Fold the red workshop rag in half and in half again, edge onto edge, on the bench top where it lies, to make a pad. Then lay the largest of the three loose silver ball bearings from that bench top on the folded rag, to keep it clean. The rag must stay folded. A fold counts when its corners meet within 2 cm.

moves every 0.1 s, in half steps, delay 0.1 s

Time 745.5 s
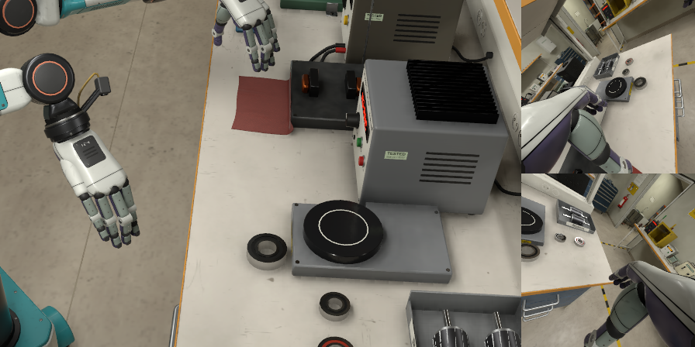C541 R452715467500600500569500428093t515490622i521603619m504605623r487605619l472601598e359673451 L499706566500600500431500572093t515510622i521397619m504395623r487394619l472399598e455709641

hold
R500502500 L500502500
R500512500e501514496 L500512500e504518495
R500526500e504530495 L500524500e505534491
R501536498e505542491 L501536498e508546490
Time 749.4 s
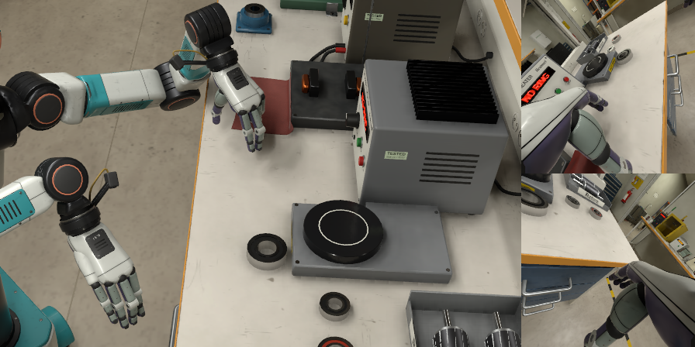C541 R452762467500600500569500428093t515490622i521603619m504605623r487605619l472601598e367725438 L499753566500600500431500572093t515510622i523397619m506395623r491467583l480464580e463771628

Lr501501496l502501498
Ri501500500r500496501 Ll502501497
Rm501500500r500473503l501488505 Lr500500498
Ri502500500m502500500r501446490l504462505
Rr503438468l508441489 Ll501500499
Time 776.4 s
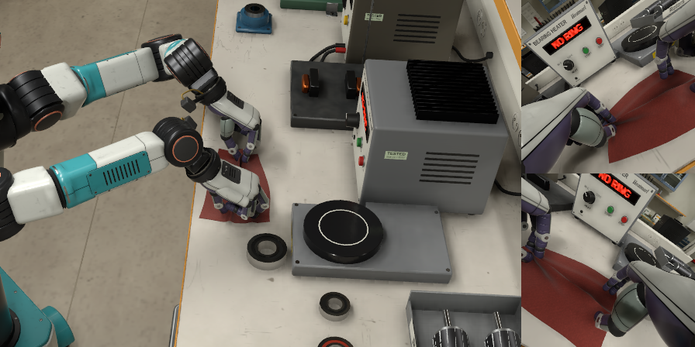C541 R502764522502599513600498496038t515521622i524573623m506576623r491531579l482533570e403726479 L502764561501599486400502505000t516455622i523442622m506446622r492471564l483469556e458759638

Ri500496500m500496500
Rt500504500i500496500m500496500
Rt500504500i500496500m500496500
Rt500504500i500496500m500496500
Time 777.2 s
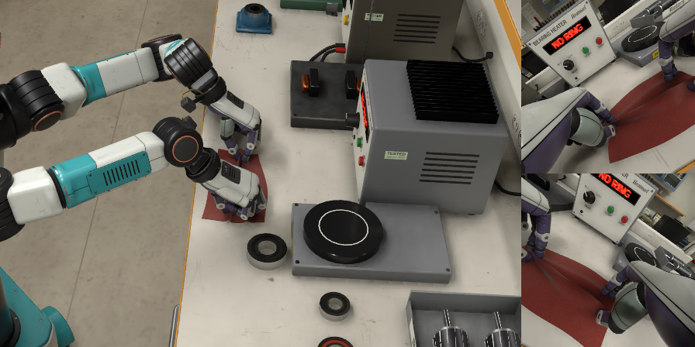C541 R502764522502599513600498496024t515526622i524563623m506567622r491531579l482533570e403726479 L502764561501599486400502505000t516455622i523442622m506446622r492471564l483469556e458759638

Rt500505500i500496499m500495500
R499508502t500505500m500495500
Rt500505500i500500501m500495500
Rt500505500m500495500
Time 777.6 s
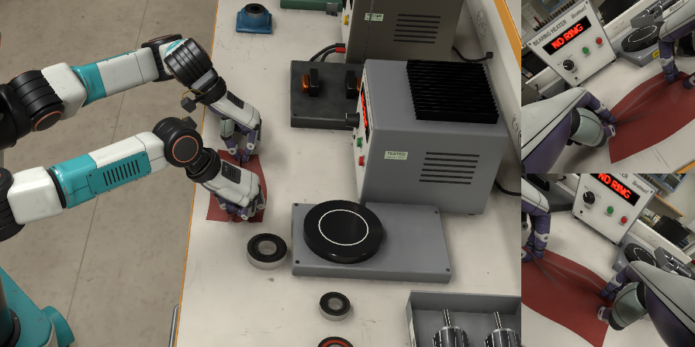C541 R502764522503599513600498496014t515532622i524559622m507563623r491531579l482533570e403726479 L502764561501599486400502505000t516455622i523442622m506446622r492471564l483469556e458759638

Rt500505500m500495500
Rt500505500i500497499m500495500
R499510502t499505500i500496499m500495500
Rt499505500m499495500
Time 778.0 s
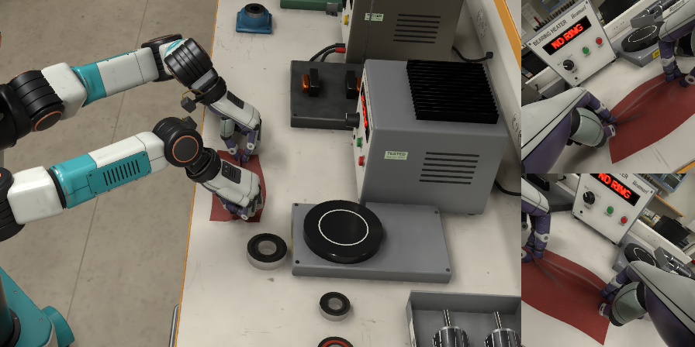C541 R502764522503599513600498496006t516538622i524559622m507558623r491531579l482533570e403726479 L502764561501599486400502505000t516455622i523442622m506446622r492471564l483469556e458759638

Rt500505500i500502501
Rt500505500i500502501m500496501
Rt500506499i500498499m500495500
R498510499t500506499i500496499m500499500
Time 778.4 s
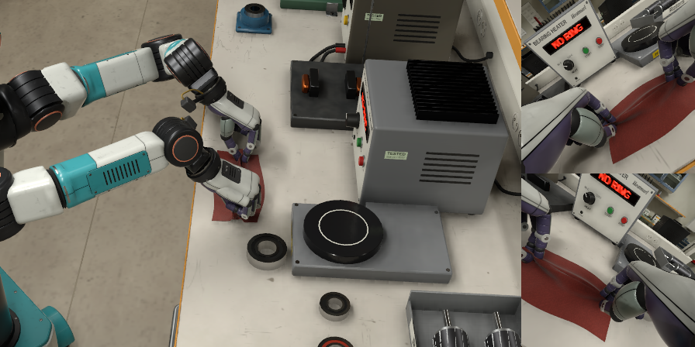C541 R502764522503599513600498496000t515542623i524558622m506555623r491531579l482533570e403726479 L502764561501599486400502505000t516455622i523442622m506446622r492471564l483469556e458759638

Rt500503498m500500499
Ri500503501
R500510500i500501500
R500508500t500501499i500497499
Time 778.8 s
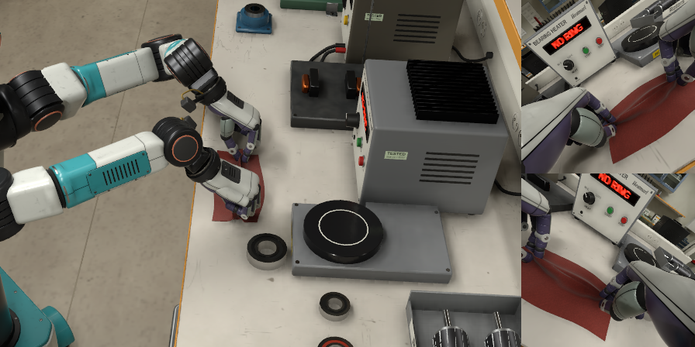C541 R502764522503599513600498496000t515542623i524556621m507555623r491531579l482533570e403726479 L502764561501599486400502505000t516455622i523442622m506446622r492471564l483469556e458759638

Ri500496499
Rt500501500i500503501
R499510502t500501500i500502501
Ri500498499
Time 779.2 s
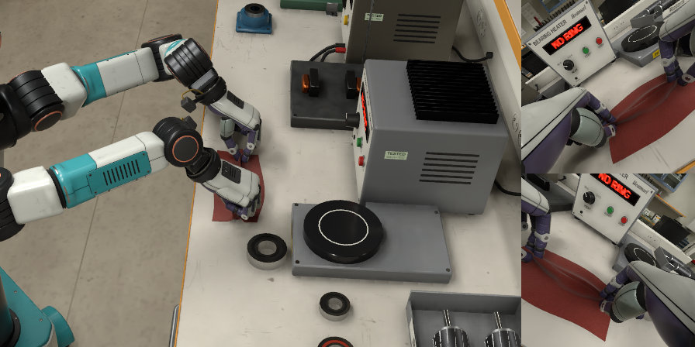C541 R502764522503599513600498496000t515542622i524556621m507555623r491531579l482533570e403726479 L502764561501599486400502505000t516455622i523442622m506446622r492471564l483469556e458759638

Ri500495498
hold
Ri499505501
Ri499506502
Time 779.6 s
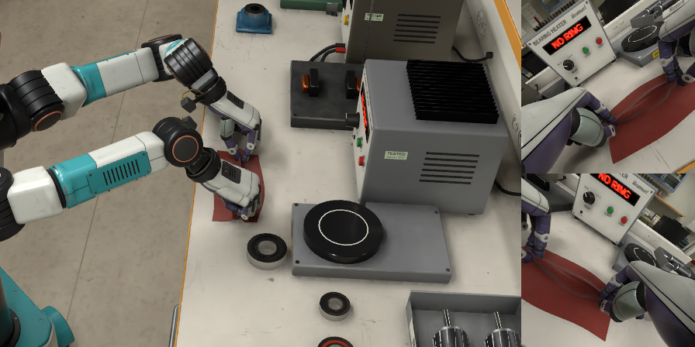C541 R502764522503599513600498496000t515542623i525554621m507555623r491531579l482533570e403726479 L502764561501599486400502505000t516455622i523442622m506446622r492471564l483469556e458759638

R500508500
hold
R499510502i500498499
Ri500496499
Ri500498499
Ri500501500
R500508500
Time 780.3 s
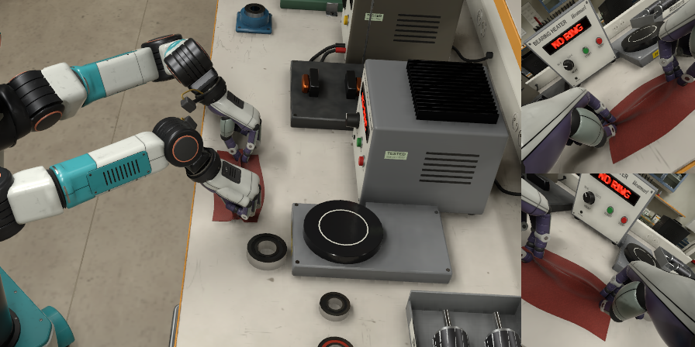C541 R502764522503599513600498496000t515542623i524557622m507555623r491531579l482533570e403726479 L502764561501599486400502505000t516455622i523442622m506446622r492471564l483469556e458759638

Ri500502501
hold
R499510502
Ri500498499
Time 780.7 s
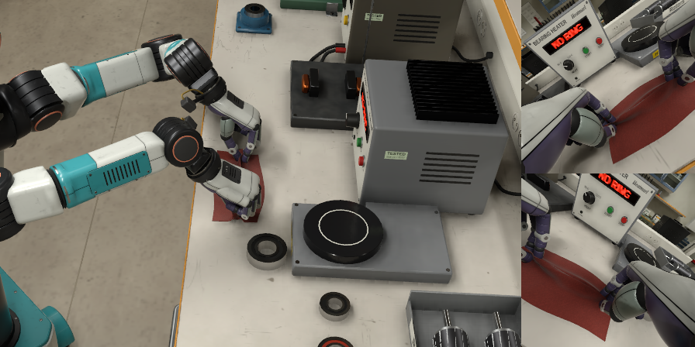C541 R502764522503599513600498496000t515542623i524560622m507555623r491531579l482533570e403726479 L502764561501599486400502505000t516455622i523442622m506446622r492471564l483469556e458759638

Ri500496499
Ri500498499
R500508500i500502500
hold
Ri500503501
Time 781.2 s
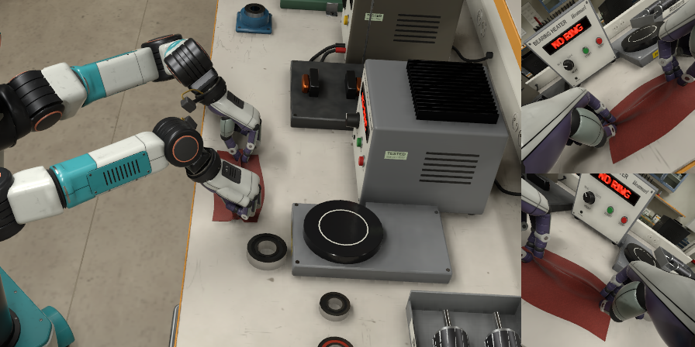C541 R502764522503599513600498496000t515542623i524558621m507555623r491531579l482533570e403726479 L502764561501599486400502505000t516455622i523442622m506446622r492471564l483469556e458759638

Ri500502501
hold
Ri500499500
R499498502i500498499 L498498499
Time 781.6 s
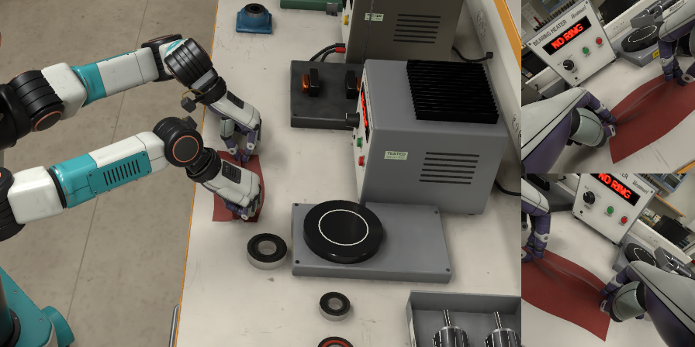C541 R502764522503599513600498496001t515542623i524561623m507555623r491531579l482533570e403726479 L502764561501599486400502505000t516455622i523442622m506446622r492471564l483469556e458759638

R499482502i500497499 L496482499
R490460498503504503500i500499500 L493460497500504506500
R474444494509510510500i500501501 L488444498501510515500
R458442492513516516500 L482440497502516522500
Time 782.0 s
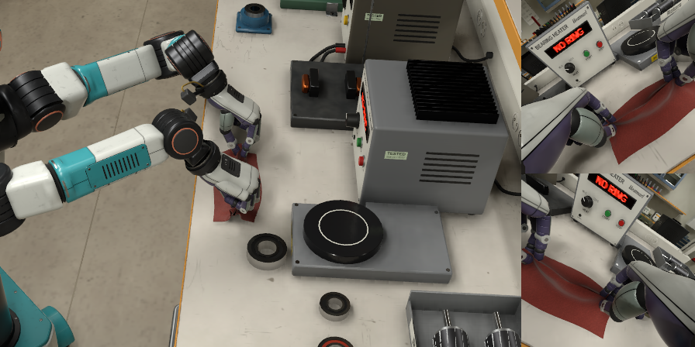C541 R500758522500599515600501494000t515542623i524559622m507555623r491531579l482533570e403724480 L501758560497599486400498507000t516455622i523441622m506446623r492471564l483469556e459756637

R446446494518520520500i500498500 L477444498504520527500
R445454498518520520500i500496499e473460481 L477456500504520527500
R452470501515518517500i500495499e475460486 L478468502504516523500
R469484503508512512500i500496499 L485482505502510516500
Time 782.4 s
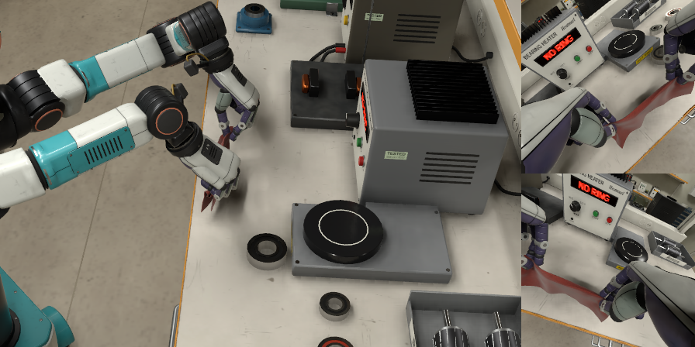C541 R489748521491596528597515480000t515542623i524557622m507555623r491531579l482533570e398716476 L495748560476597491404478520000t516455622i523441622m506446623r492471564l483469556e463745634

Ri500496499 L493494502
Ri500496499
Ri500495498
Rt500502499
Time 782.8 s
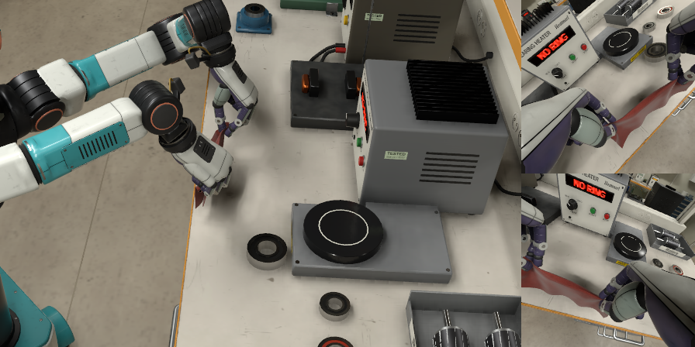C541 R487746522488595530595519477000t515541623i524553621m507555623r491531579l482533570e396713475 L494746561471595492406474523000t516455622i523441622m506446623r492471564l483469556e463743633

Rt501511496i498496499m499495498r500500498l500500499
Rt502519492i497493498m499491496r500499496l501499496
Rt503523489i497490497m499489495
Ri497490496r500499496l502499496
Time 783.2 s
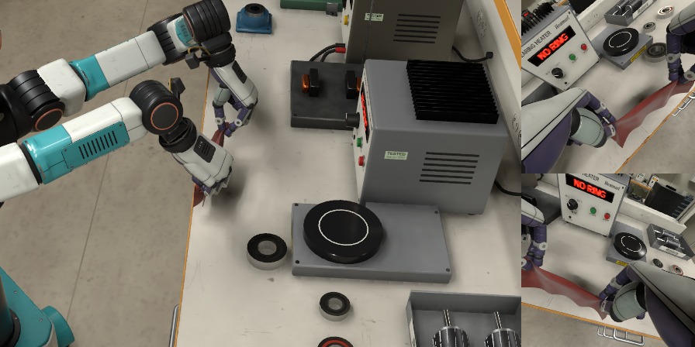C541 R487747522488595530595519477000t515542623i524552620m506553623r491531576l482532568e396713475 L494746561471595492406474523000t516455622i523441622m506446623r492471564l483469556e463743633

Rt503523489i497490496r500499496l502500496
Rr500499496l501500496
Rr500499496l501499496
R500506500r500499496l500499496 L500506500
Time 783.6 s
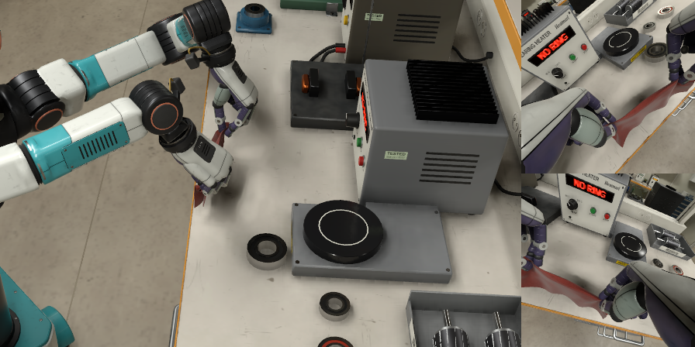C541 R487747522488595530596519477000t515542623i524552620m507553623r492530572l483531563e396713475 L494746561471595492406474523000t516455622i523441622m506446623r492471564l483469556e463743633

R503514499r500499496l500500496 L504514500502500501500
R514526497r500499496l500500497 L514526497
R526536493r500500496l500500498 L526536495
R537542493r500500496 L535542492
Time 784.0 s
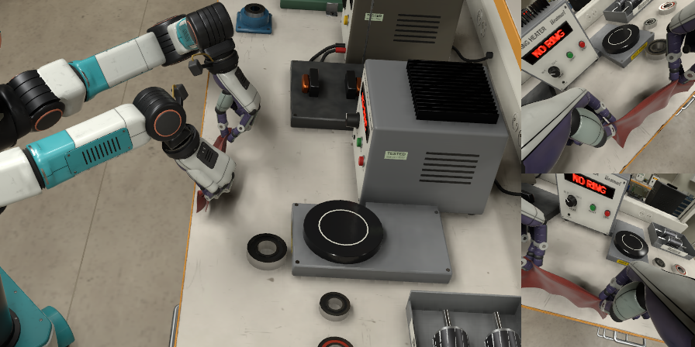C541 R489751521488595530596519477000t515542623i524552620m507553623r492528568l483531558e397715476 L496750560471595493406473522000t516455622i523441622m506446623r492471564l483469556e463744633

R542542491 L540542490
R540538492r500500497 L540538490
R535534492 L536534490
R528526494 L526524493
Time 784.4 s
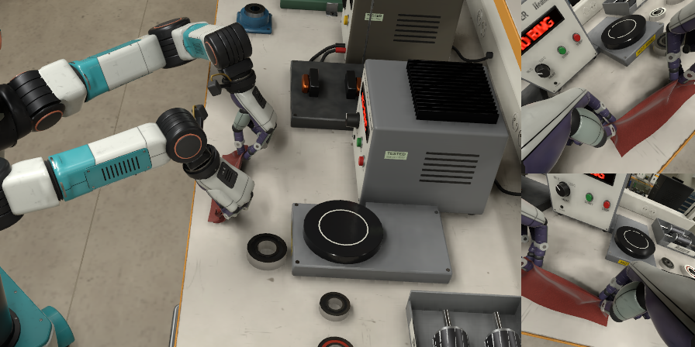C541 R498760519488594531595520478000t515542623i524552620m507553623r492528565l483531557e402722481 L505759558471595493406473522000t516455622i523441622m506446623r492471564l483469556e463745633

R519516496 L517516494
R509506499 L510506497
hold
hold
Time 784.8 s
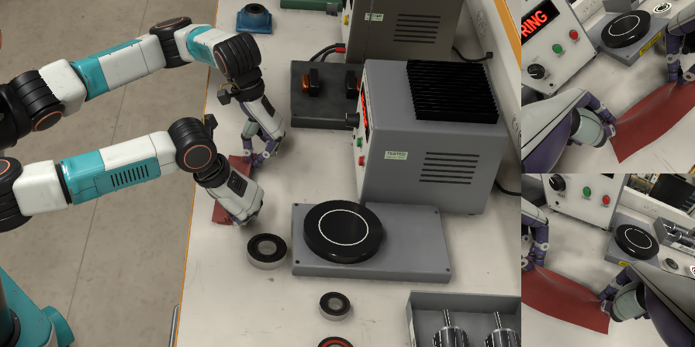C541 R501763519488595530596519478000t515542623i524552620m507553623r492528565l483531557e405725485 L508762557471595493406473522000t516455622i523441622m506446623r492471564l483469556e464745632

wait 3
L498498499
R498498499
hold
R500498500
hold
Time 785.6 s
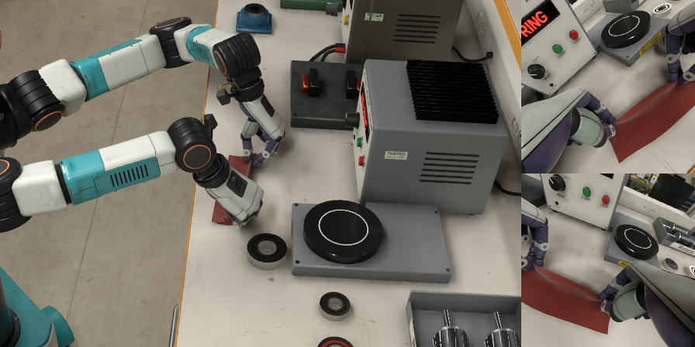C541 R501763519488595530596519477000t515542623i524552620m507553623r492528565l483531557e405725485 L508762557471595493406473522000t516455622i523441622m506446623r492471564l483469556e464745633

Rt503521490i497491497m498491496l500500501 Lt501483491i499505499m500510495r500500499l500500502
Rt502510495i499499500m499498498r500500503l500500506 Lt500494496i500501500m500503498r500500503
Rt501495499i500508502m500507500r500502509l500501512 Lt499508500i500497501m500494500r500499507l500500509
Rt501489499i501512502m500511500l500501508 Lt498513500i501495501m500490500r499498512l499500509
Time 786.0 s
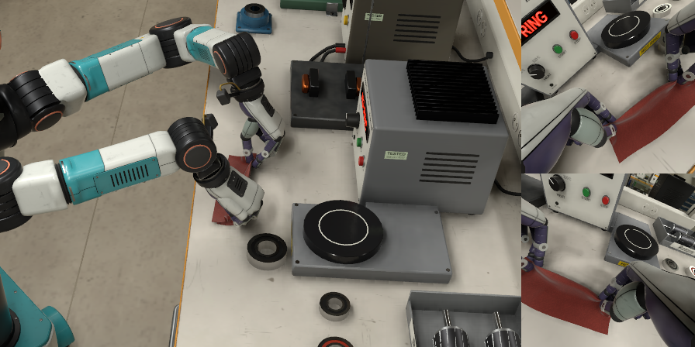C541 R501763519488595530596519477000t514542623i523552620m506553623r492528565l483531558e405725485 L508762557471595493406473522000t517455622i523441622m506446623r492471565l483469557e464745633

Rt500488500i500512503m500511501l500501505 Lt498515501i501495501m501489501
Rt500492500i500506501m500506500r499501503l500501502 Lt499509500m500494500r499498506l500499503
Rt500497500r499501503l500501502 Lt500503500i500499500m500499500l500498506
Rr499501503l500501502
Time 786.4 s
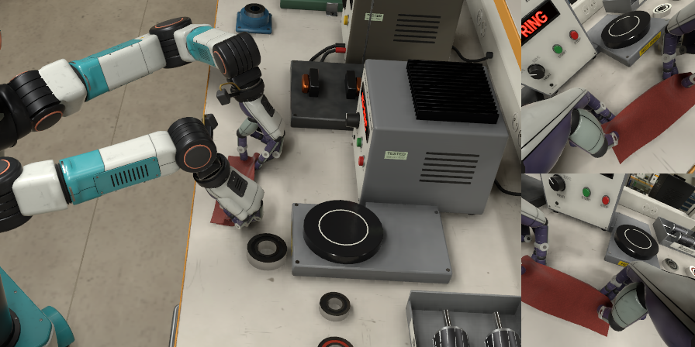C541 R501763519488595530596519477018t515531622i524565623m506564623r492530575l482531566e405725485 L508762557471595493406473522019t515469622i524436623m506435623r491469577l482469566e464745633

R503498499500500496500l500501502 L502498501498500495500
R510494497498500489500r500500501l500500502 L510496497496500483500
R517494496496500481500l500500502 L516494498493500474500
R519494495495500479500 L519494496492500471500
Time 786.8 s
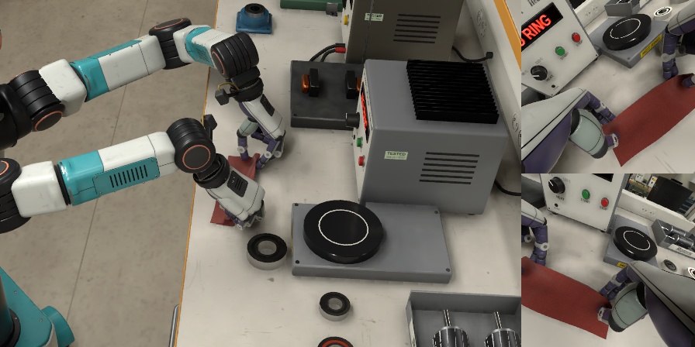C541 R502762518492595530596515477019t515530622i524564623m506565623r491531578l482532568e404725484 L509762557476597491405479523018t515469622i524436623m506436623r491468579l482468570e463746633

R517494494495500479500l500500502 L518492498493500474500
R516490493496500483500 L515488499495500479500
R509482493497500490500 L512482502497500486500
R504474491500500496500 L506476507
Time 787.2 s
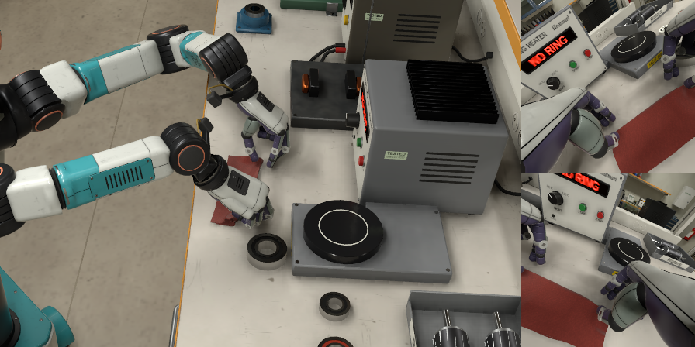C541 R507761517505596526597501477019t515530622i524564623m506565623r491531578l482532570e403724480 L514761556495599487403498523018t515469622i524436623m506436623r491468579l482468570e462751635

R490464487499502497500t500496500i500504500m500504500 L502470505501508498500t500503500i500496500m500496500
R469452486496506500500t500493500i500507500m500507500 L500468500503526499500t500507500i500493500m500493500
R449446476494508504500t500490500i500510500m500510500 L494470493503542497500t500510500i500490500m500490500
R436446456492510505500t500489500i500511500m500511500 L488470487502552494500t500511500i500489500m500489500
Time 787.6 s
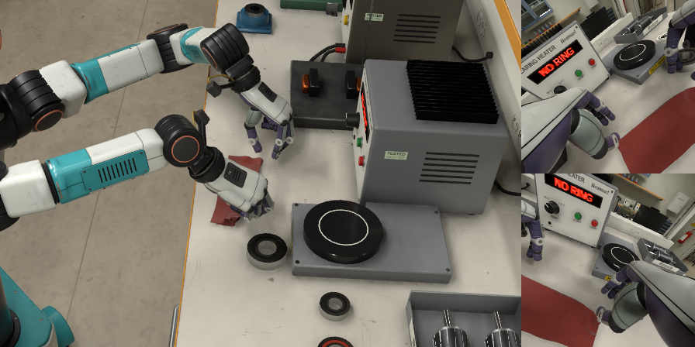C541 R505754514508597524597498475026t515527622i524568623m506568623r491531578l482532570e400720478 L515755557497599487405501532024t515472622i524433623m506432623r491468579l482468570e462750635

R429452434492512505500t500491500i500509500m500509500 L483472476502558494500t500510500i500491500m500491500
R429460423492512505500 L479478471504560495500i500494500m500494500
R434470416492512505500 L476486469504560495500
R438476412490512505500e440470451 L474492466502560494500
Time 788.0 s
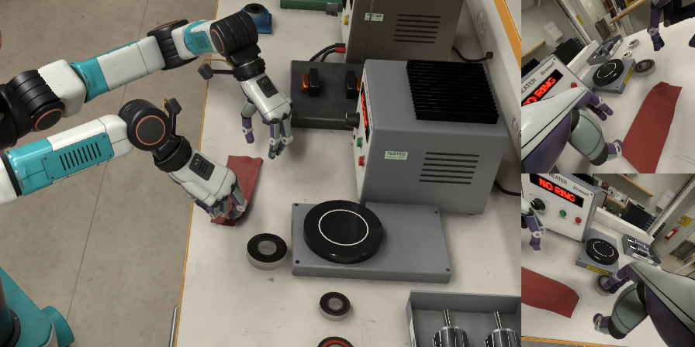C541 R490743501507598518594499467048t515516622i524579623m506580623r491531578l482532570e389710466 L512749552496600491427503568048t515484622i524421623m506421623r491468579l482468570e463747634

R442480407490512505500e440474455 L474498466502560494500
R445482404492512505500 L476504467504560495500
R450486403492512505500 L476510467504560495500
R455492401489512506500 L477516470504560495500
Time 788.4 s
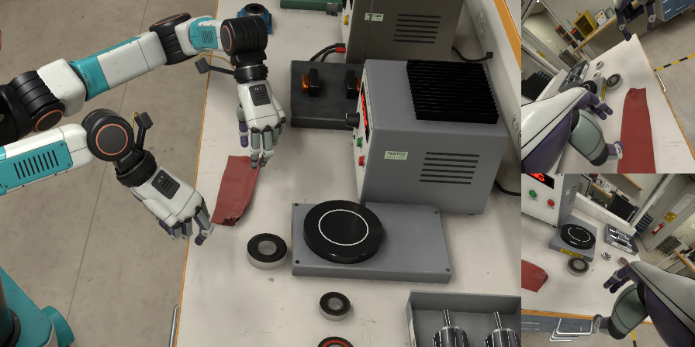C541 R478739481506599510591499459050t515515622i524580623m506580623r491531578l482532570e376705456 L507749545497600496464503593050t515485622i524420623m506420623r491468579l482468570e464741631

R460494403489512506500 L480520473501558496500
R470494407492510505500 L485524479501554496500e512484481
R479496421492508503500 L488524487501546496500e512490481
R487498444495506502500 L494520493501532496500e507492488
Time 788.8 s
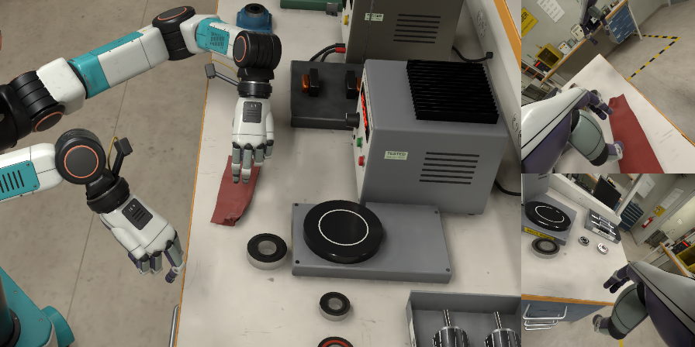C541 R469738460502600503587499451050t515515622i524580623m506580623r491531578l482532570e367704449 L502753539500600499507501600050t515485622i524420623m506420623r491468579l482468570e467735627

R495500468497504501500 L497512497501518498500e505496491
R499498487
L499500502500502500500
hold
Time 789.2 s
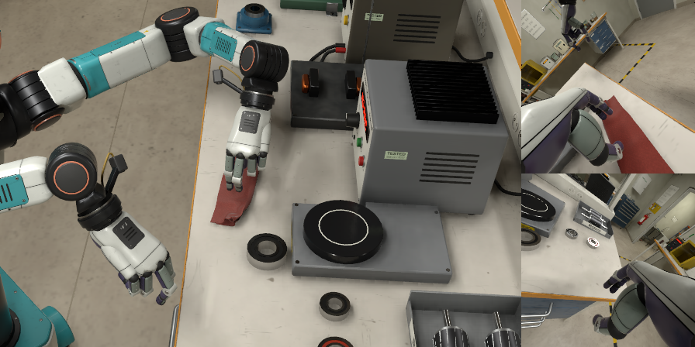C541 R467738451501600501586499448050t515515622i524580623m506580623r491531578l482532570e365705447 L502756538501600500523500597050t515485622i524420623m506420623r491468579l482468570e468734625

hold
L499508497502496501500
L500524489503488499500
L499536487503484499500
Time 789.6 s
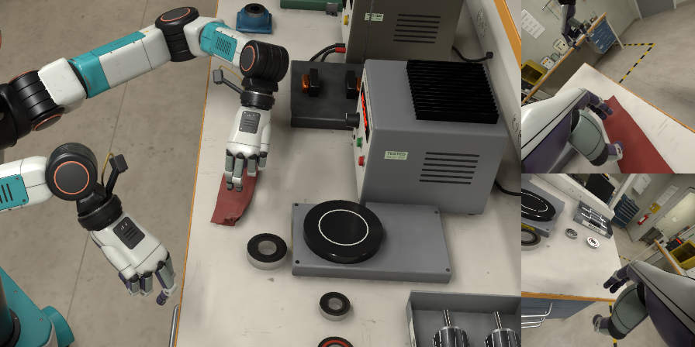C541 R467738451501600501586499448050t515515622i524580623m506580623r491531578l482532570e365705447 L502757538501600500523500597050t515485622i524420623m506420623r491468579l482468570e468734625

L498534493
L500524500
L500518500
L499514502
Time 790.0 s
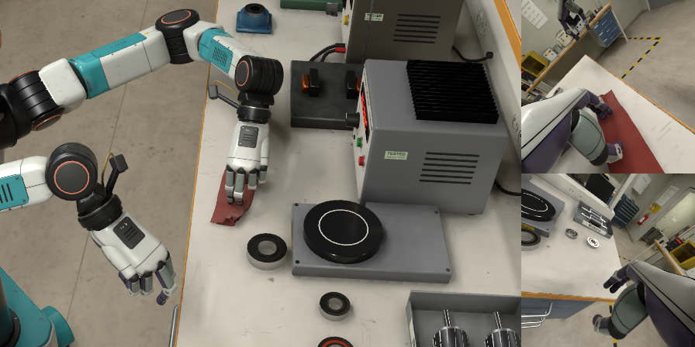C541 R467738451501600501586499448050t515515622i524580623m506580623r491531578l482532570e365705447 L502764536501600501516499599050t515485622i524420623m506420623r491468579l482468570e468737626

L499514502
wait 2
Li500501500m500500501
Lt500496501i500505500m500504501
L501510503
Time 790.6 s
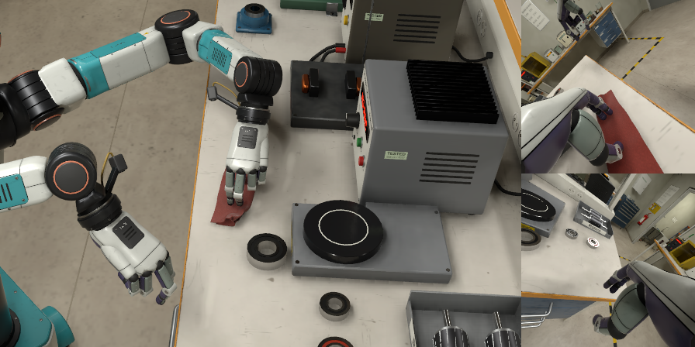C541 R467737451501600501586499448050t515515622i524580623m506580623r491531578l482532570e365705447 L501764536502600500516500599050t515485622i524420623m506420622r491468579l482468570e468737626

L501510503i500505500m500504500
L501510503i500505500m500505500
Lt500496500i500506500m500505500
L501508503i500506500m500505500
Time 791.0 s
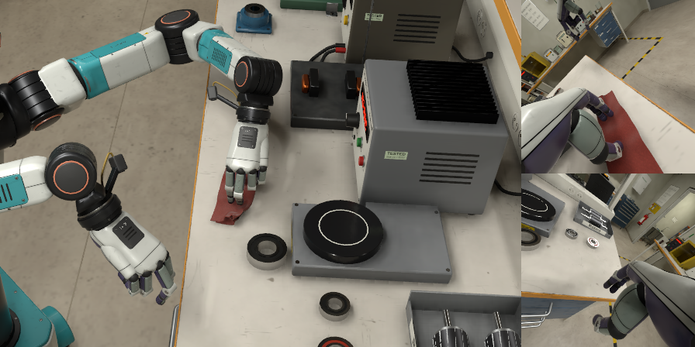C541 R467737451501600501586499448050t515515622i524580623m506580623r491531578l482532570e365705447 L501764536502600501516499599044t514484623i524426623m506424623r491468579l482468570e468737626

Lt501496499i500506500m500505500
Lt501494499i500506500m500504500
Li500507500m500504501
L499508502t500495500i500508499m500504500
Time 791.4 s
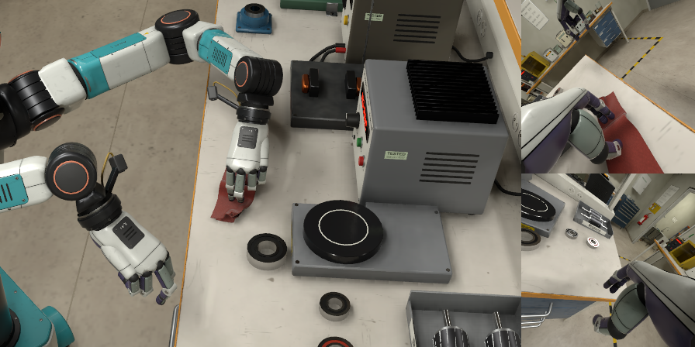C541 R467737451501600501586499448050t515515622i524580623m506580623r491531578l482532570e365705447 L502764536502600501516499599035t515481622i524432623m506430623r491468579l482468570e468737626

Lt500496500i500507499m500504500
L501510503t500496500i500505499m500504500
Lt500495500i500503499m500504500
Li500503499
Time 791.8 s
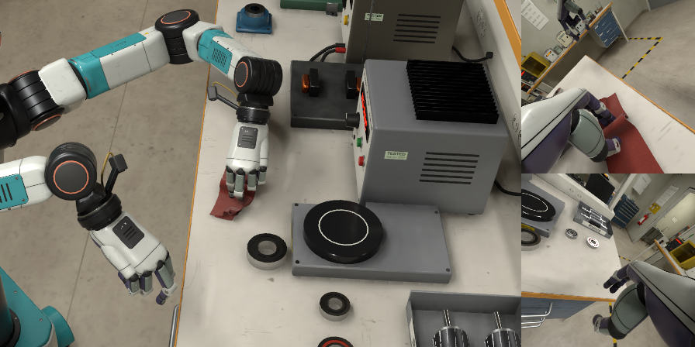C541 R467737451501600500586499448050t515515622i524580623m506580623r491531578l482532570e365705447 L501764536502600501516499599024t515477622i524440622m506435622r491468579l482468570e468737626

Lt500495500i499500500m500503501
Lt500495500i500498501m500503501
Lt500495500i500498501m500503501
Lt500495500i501500500m500504500
